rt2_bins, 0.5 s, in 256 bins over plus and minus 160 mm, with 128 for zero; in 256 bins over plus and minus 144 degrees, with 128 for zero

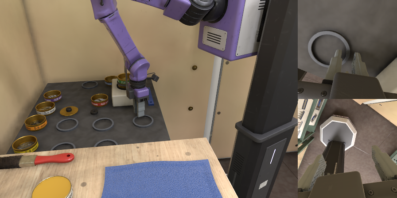R 290 -80 1126, 0 0 -100, 34 -94 0, 94. L 222 365 809, 0 0 -100, 100 -2 0, 24. Base. Camera -528 729 1339, 76 -42 -49, -48 -88 -1

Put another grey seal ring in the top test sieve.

0 128 128 128 128 128 128 0 128 128 123 128 128 128 191 128 128 128
